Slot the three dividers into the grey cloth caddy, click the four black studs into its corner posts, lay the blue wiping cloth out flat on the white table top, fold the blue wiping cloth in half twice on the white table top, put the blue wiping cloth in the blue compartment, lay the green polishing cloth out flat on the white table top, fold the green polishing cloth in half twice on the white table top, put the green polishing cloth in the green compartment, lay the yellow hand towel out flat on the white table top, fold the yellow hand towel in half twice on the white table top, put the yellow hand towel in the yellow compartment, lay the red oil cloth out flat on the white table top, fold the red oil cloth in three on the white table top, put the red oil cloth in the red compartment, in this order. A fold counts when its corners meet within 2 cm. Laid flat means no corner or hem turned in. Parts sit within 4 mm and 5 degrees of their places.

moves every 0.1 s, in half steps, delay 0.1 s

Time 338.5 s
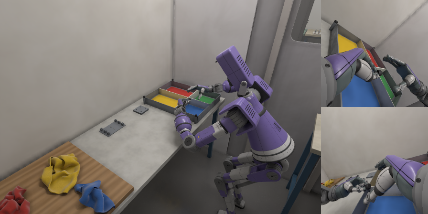C532 R564698616427542447433467566096t515488623i521605624m504607626r488606622e689683633 L552706606576516563563500423000t515463624i516443625m507456568r490459561e545717485

R505506497
R502502498498502498500
hold
R500500500
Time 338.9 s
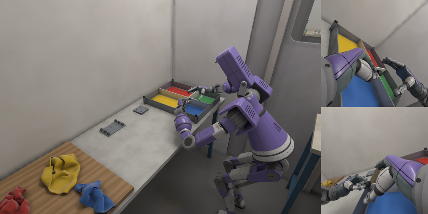C532 R564699615426542447434471569096t515488623i521605624m504607626r488606622e690685633 L552706606576516563563501423000t515463624i516443625m507456568r490459561e545718485

hold
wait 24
R498502498t500504502i500498501m500498500r500499500
R493504495t500507502i500493501m500493500r500493500
R488506494t500510501i500488501m500488500r500488500
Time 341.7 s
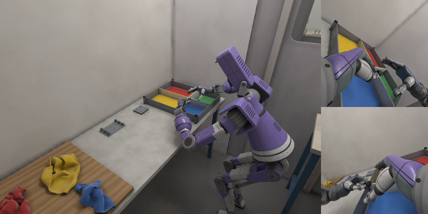C532 R564700614426542447434471569096t515490623i521604625m504605625r488606622e690685633 L552706606576516563563500423000t515463624i516443625m507456568r490459561e545718485

R488508490t500509500i500487500m500489500r500489500
R488510490t500511500i500489500m500489500r500489500
R486512491t500512500i500489500m500488500r500489500
R486510493t500513500i500488500m500488500r500489500
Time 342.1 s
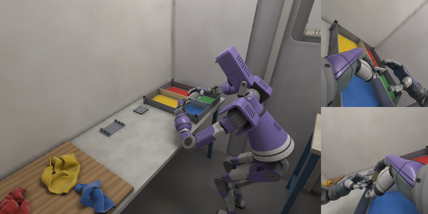C532 R561702613426542447434471569072t515503624i521588626m504591626r488591622e687688633 L552706606576516563563500423000t515463624i516443625m507456568r490459561e545718485

R490508492t500512500i500489500m500488500r500488500
R492506493t500511500i500490500m500488500r500488500
R492504493t500510500i500495500m500494500r500489500
R491504496t500508500i500494500m500494500r500495500
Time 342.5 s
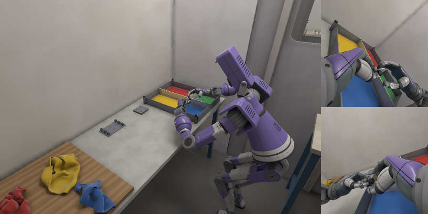C532 R559703611426542447434471569043t515517624i521575626m504576626r488576622e684691633 L552706606576516563563500423000t515463624i516443625m507456568r490459561e545718485

R491504496t500503500i500495500m500494500r500495500
R493504495t500503500
Rt500503499m500499499
R498502498t501509498i500495499m500498499
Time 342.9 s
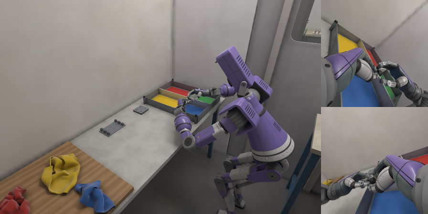C532 R557704610426542447434471569031t515523624i521569626m504569626r488570622e682693633 L552706606576516563563500423000t515463624i516443625m507456568r490459561e545718485

Rt500501500i500499500m500499500
Ri500501500
hold
Rt500501500i500499500m500498500r500498500
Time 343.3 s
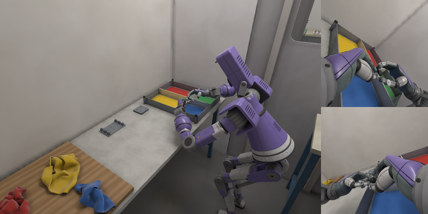C532 R557704610426542447434471569027t515526624i521568625m504568625r488569622e682694633 L552706606576516563563500423000t515463624i516443625m507456568r490459561e545718485

R500500498t500504500i500497500m500499500
R497500497t500502500i500498500m500498500
Rt500504499i500498499
Rt500499500i500501500
Ri500501500
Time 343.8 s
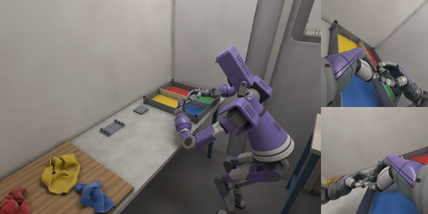C532 R557704609426542447434471569022t515529624i521565625m504566625r488567622e682694633 L552706606576516563563500423000t515463624i516443625m507456568r490459561e545718485

Ri500501501
Rt500501500i500498500m500497500r500497500
Rt500504500i500495500m500495500r500495500
Ri500494500m500495500r500495500
Rt500504500i500495500m500495500r500495500
Rt500501500i500495500m500495500r500495500
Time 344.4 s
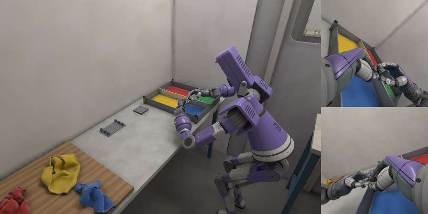C532 R557704610426542447434471569017t515530624i521563625m504562625r488563622e682694633 L552706606576516563563500423000t515463624i516443625m507456568r490459561e545718485

Rt500498500i500494500m500499500r500495500
Rt500503499i500498499m500499499r500494500
Rt501510498i500497499m500498499 Li500503499
Rt501515496i500496498m500497499
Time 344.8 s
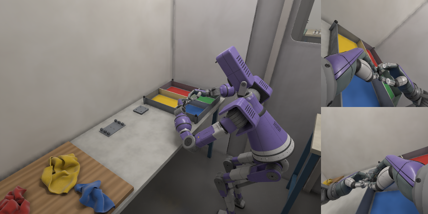C532 R557704610426542447434471569015t515529624i521558626m504560626r488557622e682694633 L552706606576516563563500423000t514463624i516443625m507456568r490459561e545718485

Rt501511497
Ri499494498m501495498r500499500
Rt500509498 Lt500498499
Lt500499500i500501500
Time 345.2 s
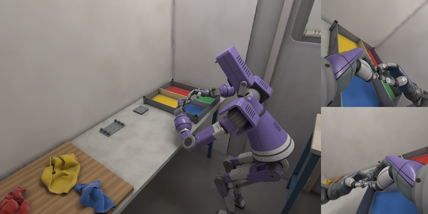C532 R557704610426542447434471569012t516532624i521559626m504560626r488554622e682694633 L552706606576516563563500423000t514463624i516443625m507456568r490459561e545718485

Lt500501500i500499500
Lt500501500i500498500
Lt500502500i500498500
Lt500503500i499497500
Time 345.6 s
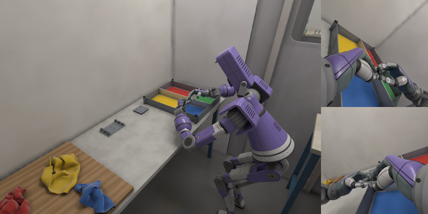C532 R557704610426542447434471569013t515532624i521559626m504560626r488553622e682694633 L552706606576516563563500423000t514464624i516442625m507456568r490459561e545718485

Lt500508500i499494500m500500501r500500501
Lt501514500i499490500m500500502r500501503
Lt501514500r500501504
Lt502513501i500495501m499500502
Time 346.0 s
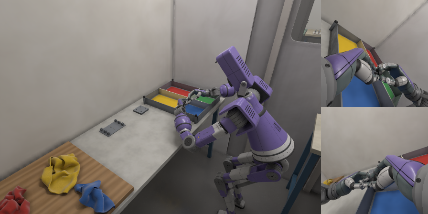C532 R557704609426542447434471569013t515531625i521559625m504560626r488553622e682694633 L551706606576516563563500423010t514470623i515434625m507456570r490460563e545718485

Rt501513496 Lt501512501m499500502r500500502
Rt501511497 Lt500504500m500500502
Lt500497500m500500502r500500501
Lt500495500m500500502
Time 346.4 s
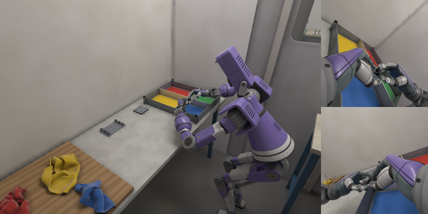C532 R557704610426542447434471569012t515532624i521559625m504560626r488553622e682694633 L552706606576516563563500423022t515481624i515431626m506456572r490460565e545718485

Lm500500502
hold
Lt499499500
Lt499499500
R502500502 L498500498
R505498503 L496500499
